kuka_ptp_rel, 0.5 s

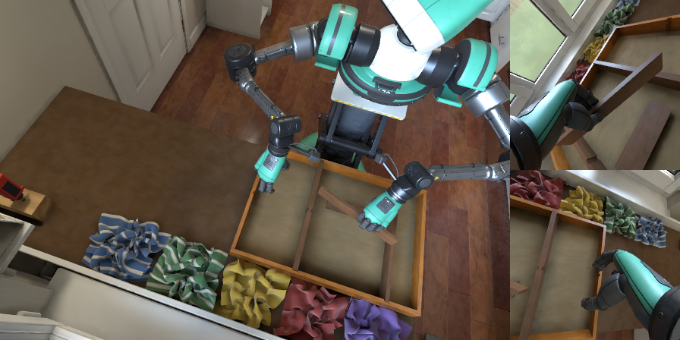R joints 71 61 -53 112 69 -95 67, 492 -240 912, -31 22 -92, 86 -35 -38, 70, tips 15 4 125, 23 89 125, 6 89 125, -10 41 66, -22 39 60. L joints 85 46 -84 114 54 -61 44, 512 51 860, 0 0 -100, -86 51 -1, 3, tips 16 -36 124, 22 -54 126, 3 -52 125, -13 -49 122, -27 -50 109. Torso joints 202. Base. Camera 943 -235 1764, -47 -8 -88, -30 95 7

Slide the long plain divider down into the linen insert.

R: PTP_REL {A1 0.40, A2 5.90, A3 -2.74, A4 8.79, A5 -6.46, A6 9.97, A7 -7.79}
R: GRIP(70.0)
L: PTP_REL {A1 -0.21, A2 -1.76, A3 -1.24, A4 1.75, A5 -7.31, A6 -7.59, A7 15.82}
L: GRIP(0.0)
SET_torso({t1 -1.0})
